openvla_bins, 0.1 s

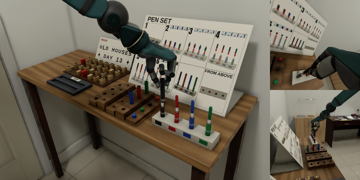R 82 -22 665, 12 86 49, 98 -18 7, 2, tips 16 34 124, 16 56 126, 7 45 62. Camera 1257, -7 -87 -48

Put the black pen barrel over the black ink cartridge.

128 130 129 128 128 128 0 128 128 128 128 128 128 128 128 128
